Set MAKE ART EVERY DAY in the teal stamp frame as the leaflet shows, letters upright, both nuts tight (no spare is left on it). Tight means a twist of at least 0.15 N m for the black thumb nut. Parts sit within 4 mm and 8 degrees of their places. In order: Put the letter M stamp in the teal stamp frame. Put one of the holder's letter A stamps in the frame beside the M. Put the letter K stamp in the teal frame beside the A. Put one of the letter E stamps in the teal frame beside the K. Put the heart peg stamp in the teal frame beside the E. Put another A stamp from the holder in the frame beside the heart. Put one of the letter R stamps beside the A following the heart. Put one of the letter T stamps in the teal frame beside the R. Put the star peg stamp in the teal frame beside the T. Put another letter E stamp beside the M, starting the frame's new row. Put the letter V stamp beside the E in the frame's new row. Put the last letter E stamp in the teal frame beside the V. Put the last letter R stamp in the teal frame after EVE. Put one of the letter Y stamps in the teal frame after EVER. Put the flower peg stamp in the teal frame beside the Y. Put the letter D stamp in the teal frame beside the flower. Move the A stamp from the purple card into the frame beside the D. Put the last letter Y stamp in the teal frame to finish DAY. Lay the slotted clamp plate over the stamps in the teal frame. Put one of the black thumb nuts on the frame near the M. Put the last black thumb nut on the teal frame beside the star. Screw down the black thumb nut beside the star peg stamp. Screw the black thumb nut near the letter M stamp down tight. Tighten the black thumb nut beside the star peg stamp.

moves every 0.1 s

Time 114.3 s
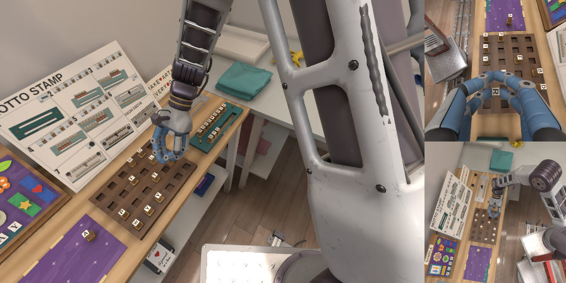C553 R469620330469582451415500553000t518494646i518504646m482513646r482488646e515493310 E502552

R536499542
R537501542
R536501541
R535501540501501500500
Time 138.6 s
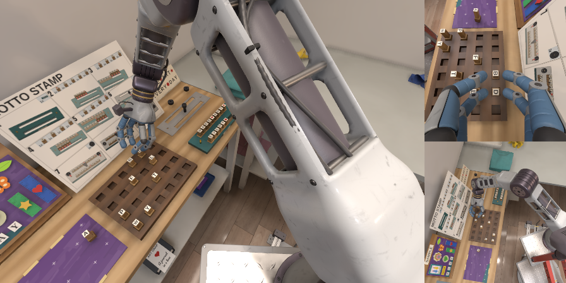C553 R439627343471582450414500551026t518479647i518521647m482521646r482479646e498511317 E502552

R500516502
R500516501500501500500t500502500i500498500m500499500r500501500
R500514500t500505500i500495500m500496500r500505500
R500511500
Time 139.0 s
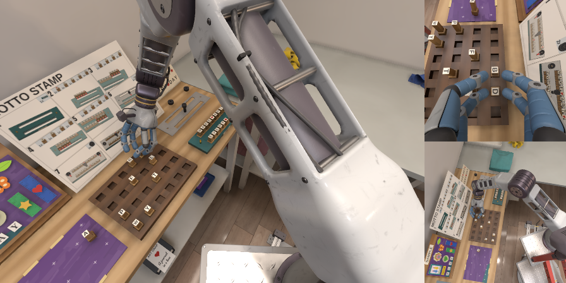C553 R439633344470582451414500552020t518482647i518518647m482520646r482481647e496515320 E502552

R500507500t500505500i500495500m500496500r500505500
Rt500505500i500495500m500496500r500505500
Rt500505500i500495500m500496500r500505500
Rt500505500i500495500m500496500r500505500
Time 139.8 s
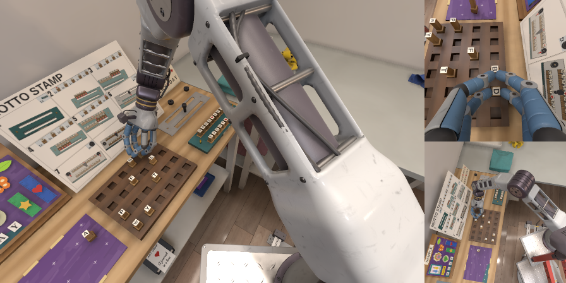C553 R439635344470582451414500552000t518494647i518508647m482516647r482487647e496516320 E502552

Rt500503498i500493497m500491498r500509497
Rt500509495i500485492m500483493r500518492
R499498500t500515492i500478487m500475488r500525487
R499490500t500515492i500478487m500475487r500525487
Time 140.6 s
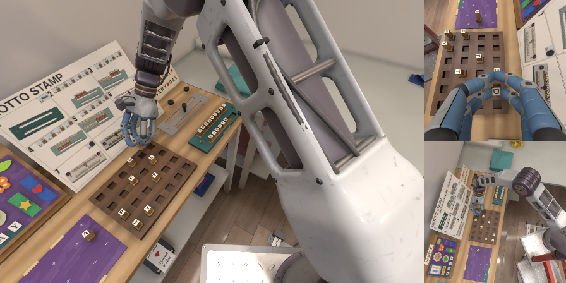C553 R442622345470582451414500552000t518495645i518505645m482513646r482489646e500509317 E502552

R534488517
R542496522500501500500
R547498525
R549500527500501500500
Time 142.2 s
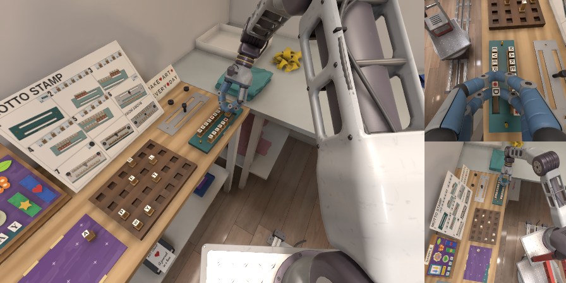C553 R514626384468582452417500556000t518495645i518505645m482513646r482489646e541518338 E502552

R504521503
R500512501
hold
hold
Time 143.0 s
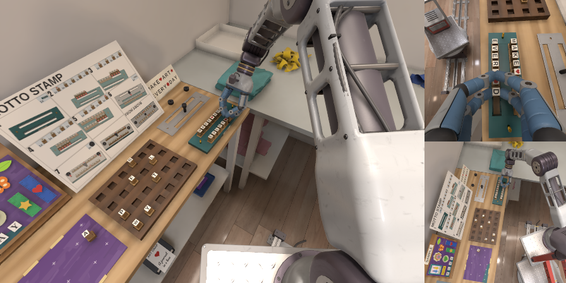C553 R515632385466582453417498556000t518495645i518505645m482513646r482489646e542522340 E502552

R500507501
R500507501t500513493
R499507500t500509495i500485492m500481492r500519491
R499506499t500500499i500497498m500490497r500508497
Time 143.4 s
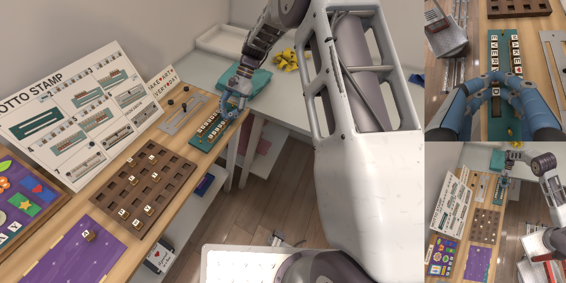C553 R515635385466582453417498556000t518495645i518505645m482513646r482489646e542524341 E502552

Rt500494501i500505501m500497500r500501500
Ri500506501m500498500r500499500
R499500500t500496501m500497500
Rm500496500
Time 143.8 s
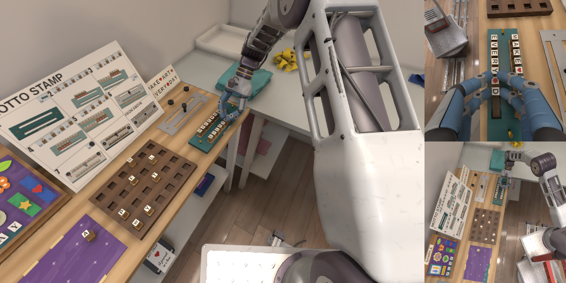C553 R514636385466582453417498556006t518489646i518511646m482514647r482486647e542524341 E502552

R500500500t500497500i500503500m500498499r500500499
R501501500t500494500i500506500m500502499r500497499
Rt500494500i500507500m500504499r500495499
Rm500505499
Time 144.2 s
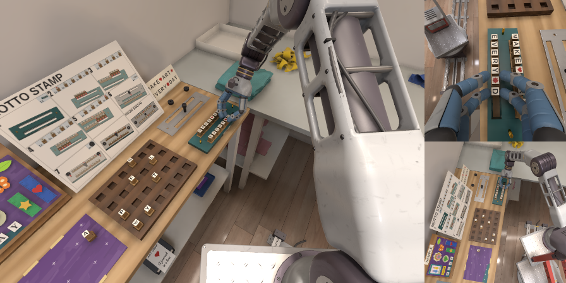C553 R515636385466582453417498556017t518483646i518516646m482516646r482483646e542525341 E502552

Rr500498500
R500497500t500499500m500502500
R500492500t500497500i500502500m500502500r500498500
R500481500i500503500m500503500r500497500
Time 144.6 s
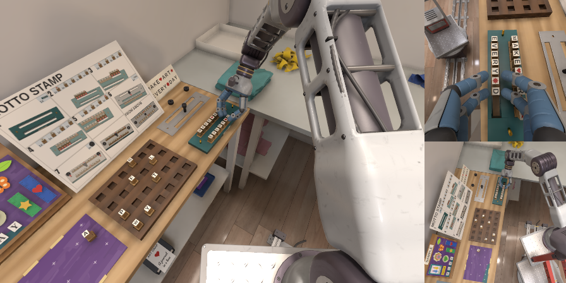C553 R515634385466582453417498556022t518481646i518519646m482519646r482481646e542524341 E502552

R498472498t500497500
R491473490
R483482480
R473493470500501500500
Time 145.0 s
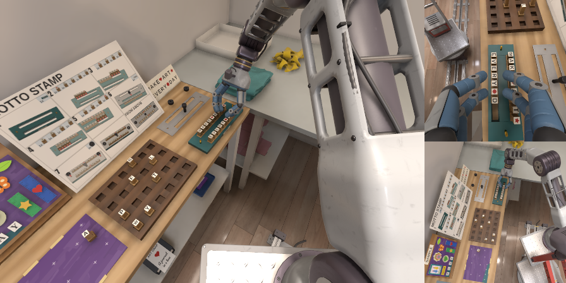C553 R510624379466582454417498556026t518479646i518521646m482521646r482479646e540515336 E502552

R465500464
R460502459499501500500
R460501458499502500500
R460501458
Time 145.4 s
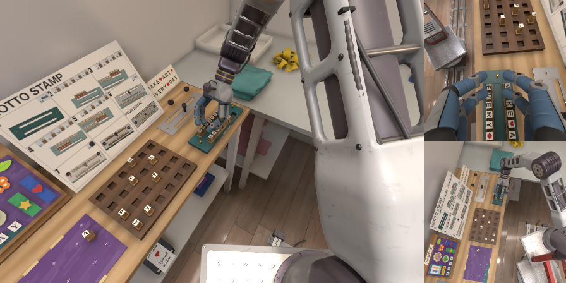C553 R494625362466582454419499558026t518479646i518521646m482521646r482479646e531506328 E502552

R460501458500501500500
R460501458500501500500
R460501457500502500500
R460502457
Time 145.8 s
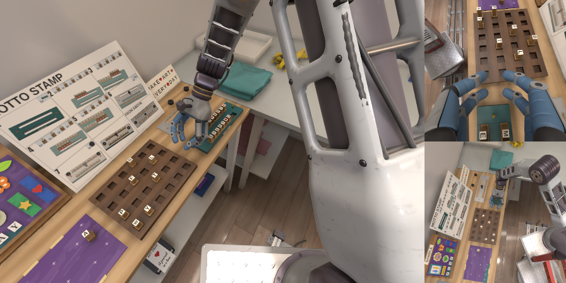C553 R477626344465582455420499560026t518479646i518521646m482521646r482479646e521500320 E502552

R461502457500501500500
R462502457499501500500
R461501457499502500500
R462501457
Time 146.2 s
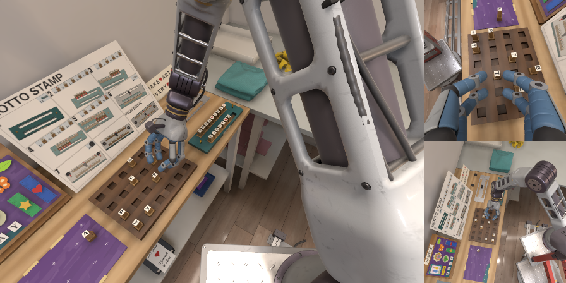C553 R460626326465582455421500562026t518479646i518521646m482521646r482479646e511496311 E502552

R463501457500501500500
R463502458500502500500
R463503459
R463501458
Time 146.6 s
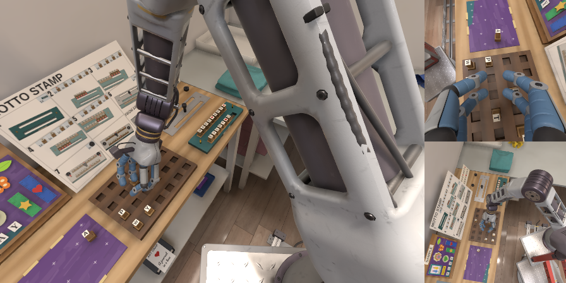C553 R445627308464582456422500563026t518479646i518521646m482521646r482479646e501494302 E502552

R462499457500501501500
R461499456499502501500
R461499458499502500500
R462499461
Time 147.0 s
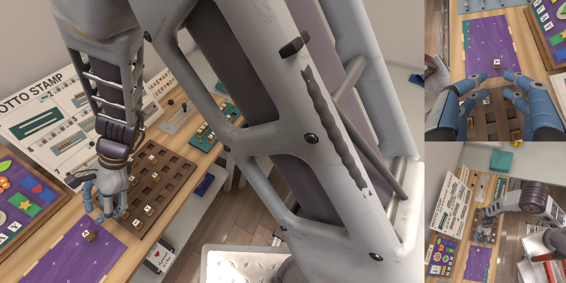C553 R429627290463582456423500564026t518479646i518521646m482521646r482479646e491494291 E502552

R465498464500501500500
R474500472
R482500481500501501500
R491501491
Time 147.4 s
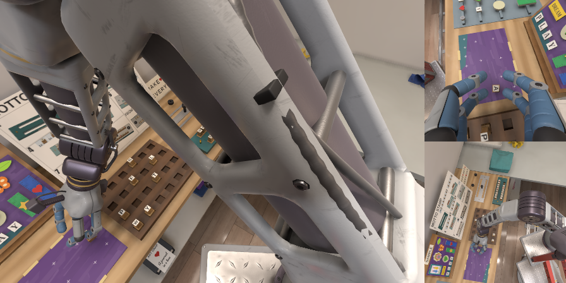C553 R418627280463582457424500565026t518479646i518521646m482521646r482479646e485495283 E502552

hold
R500500500
hold
R500501500
R499506500
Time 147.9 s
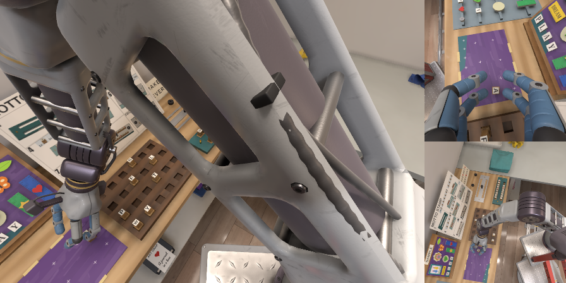C553 R418627279462582457424500565026t518479646i518521646m482521646r482479646e484495282 E502552

R498511499
R498515499
R499516499t500501500i500499500m500499500r500501500
R499515500t500504500i500496500m500496500r500504500
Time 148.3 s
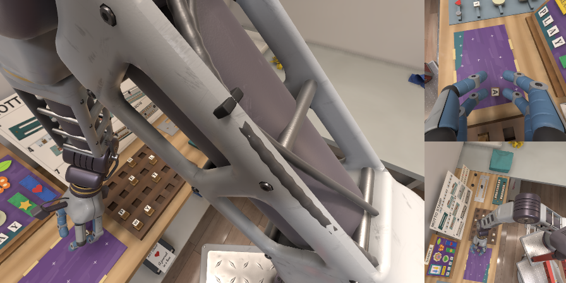C553 R417633279462582457424500565026t518479646i518521646m482521646r482479646e481499284 E502552

R500511500
R500506500t500504500i500496500m500496500r500504500
Rt500504500i500495500m500496500r500504500
Rt500504500m500496500r500504500
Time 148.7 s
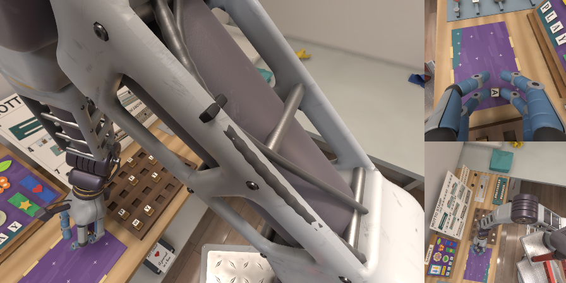C553 R417636279462582457424500565015t518485646i518516646m482516646r482484646e479501285 E502552

Rt500504500i500495500m500496500r500504500
Rt500504500i500495500m500496500r500504500
Rt500504500i500495500m500496500r500504500
Rt500504500i500495500m500501500r500499500
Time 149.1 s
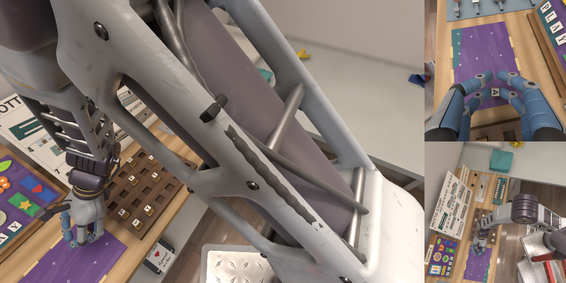C553 R417636279462582457424500565005t518490646i518510647m482514647r482486647e479500285 E502552

Rt500504500i500495500r500499500
Rt500504500i500495500
Rt500504500i500496500
R500499500t500503499i500495498m500494498r500507498
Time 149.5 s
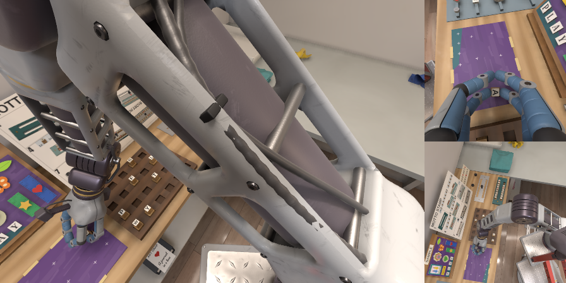C553 R417636279462582457424500565000t518493647i518507647m482515646r482485647e479500285 E502552

R500490501t500501500i500498500m500499500r500502500
R500480502t500503500
R502469504t500507497i500490495m500492497r500509496
R505465508t500513493i500480489m500482492r500518491
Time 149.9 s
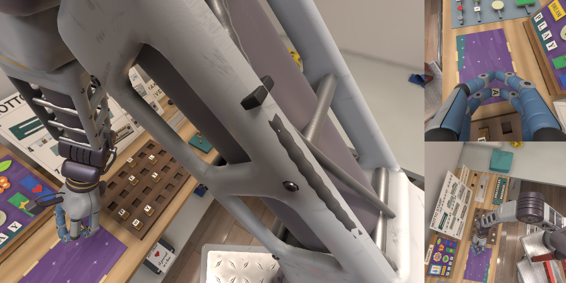C553 R418626280462582457424500565000t518494647i518506647m482514646r482487646e484496283 E502552

R516471517t500517490i500474484m500476488r500524487
R526483528500499500500i500475486
R534493535r500522489
R537498539500498499500
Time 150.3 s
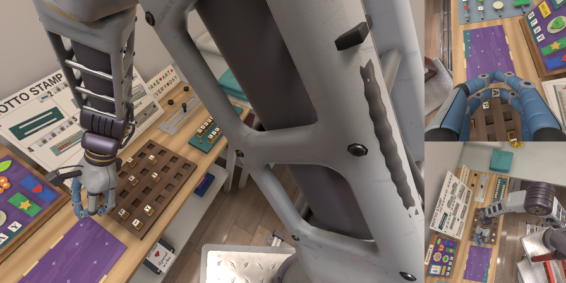C553 R429619292462582456424499565000t518495646i518505646m482513646r482488645e493490286 E502552

R539500542
R538499544500498500500
R538499544
R538499542
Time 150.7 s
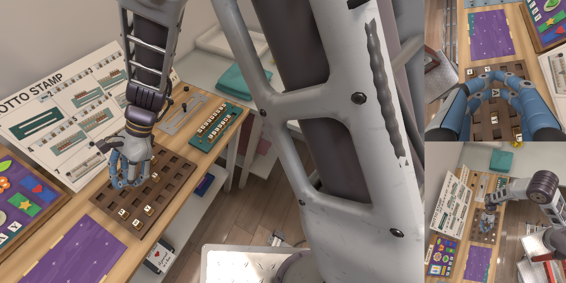C553 R445619310463582456422499563000t518495646i518505646m482513646r482488645e503490297 E502552

R537500542500499499500
R537501542500498499500
R538501543
R538499543500499500500
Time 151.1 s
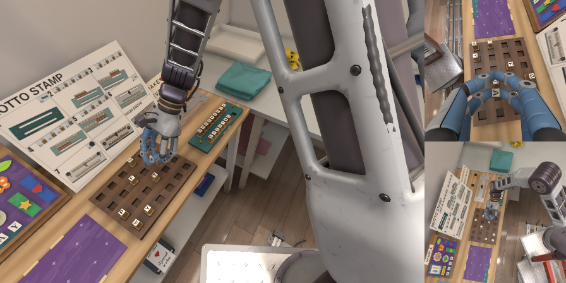C553 R461619328464582455421500562000t518495646i518505646m482513646r482488645e511492306 E502552

R538500544500498500500
R539501545
R540501545500499499500
R541501543500499499500
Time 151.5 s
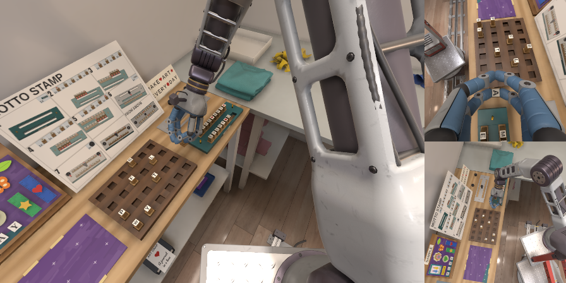C553 R478619347465582454420500560000t518495646i518505646m482513646r482488645e521496316 E502552

R540501541
R540502541501498500500
R539503541
R540502542500498500500
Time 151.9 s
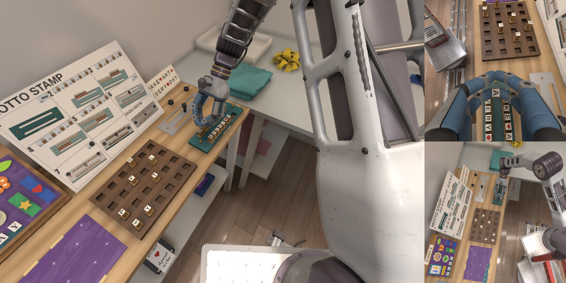C553 R495620364466582453419500558000t518495646i518505646m482513646r482488645e530503325 E502552

R540502542
R540502543500499499500
R538500541
R535501538500499500500
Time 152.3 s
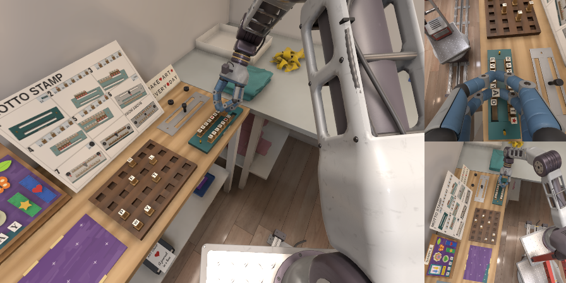C553 R511620382467582453418500557000t518495646i518505646m482513646r482488645e539513334 E502552

R527510530
R518521521501499500500
R508524511
R502522504
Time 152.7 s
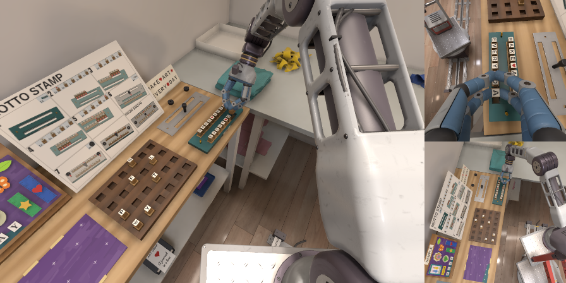C553 R518628390467582452417500556000t518495646i518505646m482513646r482488645e543523341 E502552

R499513500
hold
R500500500
hold
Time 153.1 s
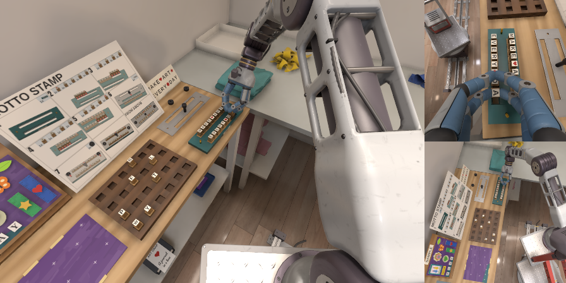C553 R517630390468582453417500556000t518495646i518505646m482513646r482488645e543525341 E502552

hold
R500503499500500501500
R500506497500501502500
R500508498
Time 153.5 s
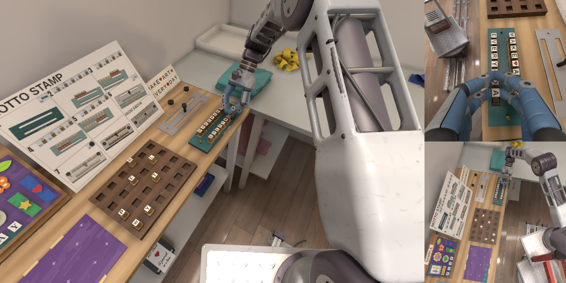C553 R517632389466581453418498557000t518495646i518505646m482513646r482488645e543526342 E502552

R500507499
R500508500
R500507499i500476486m500478489
R499507499t500510494i500483490m500482492r500517492
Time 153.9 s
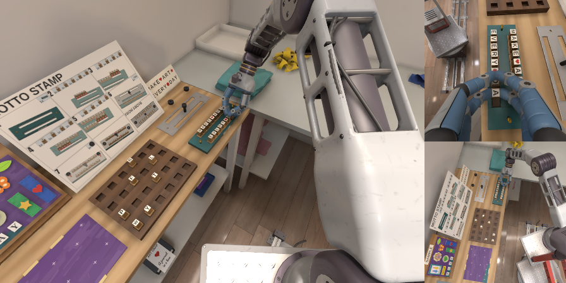C553 R517635389466581453418498557000t518495646i518505646m482513646r482488645e543527342 E502552

R499505499t500501498i500496497m500491498r500508498
Rt500494501i500505500m500498501r500501501
R500501499t500494501i500506501m500498501r500500501
Rr500501500
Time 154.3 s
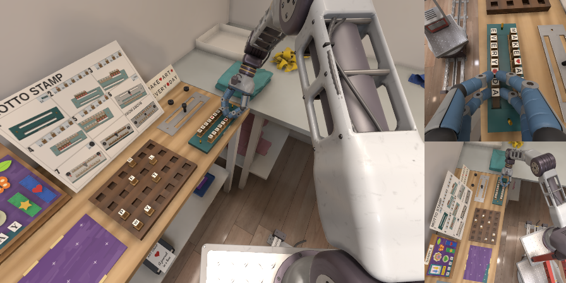C553 R517636388466581453418498557004t518489647i518509646m482514647r482486647e543528343 E502552

hold
Rm500496499r500503500
Ri500501500
Rt500499500i500502500m500497499r500502500
Rt500495500i500506500m500501498r500498499
R500501501t500494500i500507500m500503498r500496499
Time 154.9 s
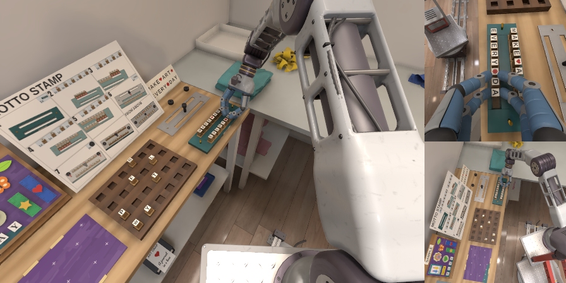C553 R517636388466581453418498557010t518487647i518513647m482514647r482486648e543528343 E502552

Rm500504498r500495498
R500500500i500503500r500496499
R500496500m500502501r500498500
R500492500t500498500i500502500m500503501r500498501
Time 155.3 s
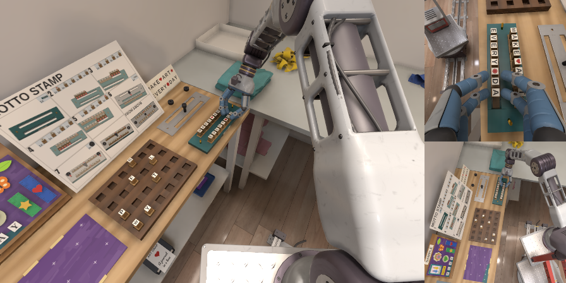C553 R517636389466581453418498557020t518482647i518518647m482518646r482482646e543528343 E502552

R500482499t500497500i500503500m500503501r500497501
R499474496
R494473490m500502500
R487480482
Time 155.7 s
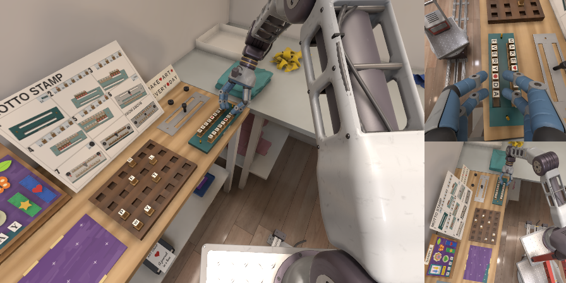C553 R516627387466581453418498557025t518479647i518521647m482520646r482479647e543521339 E502552

R479490471500499500500
R474497461
R470502456500499500500
R470502455
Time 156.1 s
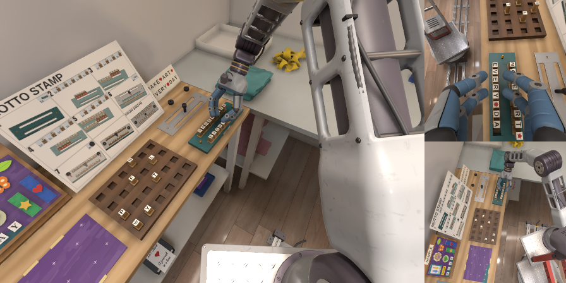C553 R506624372466582453417498556026t518479647i518521647m482521646r482479647e537510332 E502552

R470502455499499500500
R471500456
R470500456500499499500
R469499455500499499500
